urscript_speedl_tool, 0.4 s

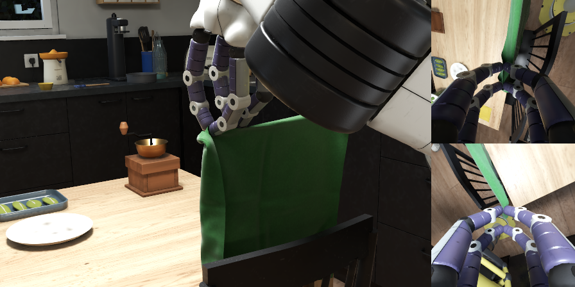R 273 170 1112, -15 98 -15, -10 13 99, 0, tips 30 -11 236, 29 13 235, -29 10 235, -29 -9 236. L 13 163 964, -11 96 25, 63 26 -73, 0, tips 30 11 236, 29 -11 236, -29 -12 235, -29 12 235. Camera 1232, 0 21 98, 100 2 0

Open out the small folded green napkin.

speedl(in_tool([-0.005, 0.015, 0.031, 0.05, -0.09, -0.27]), a=5) # right
rq_move(255) # right
set_thumb([0.000, 0.000, 0.000]) # right
set_index([0.000, 0.000, 0.000]) # right
set_middle([0.000, 0.000, 0.000]) # right
set_ring([0.000, 0.000, 0.000]) # right
speedl(in_tool([-0.019, 0.016, 0.031, -0.09, 0.15, 0.61]), a=5) # left
rq_move(255) # left
set_thumb([0.000, 0.000, 0.000]) # left
set_index([0.000, 0.000, 0.000]) # left
set_middle([0.000, 0.000, 0.000]) # left
set_ring([0.000, 0.000, 0.000]) # left
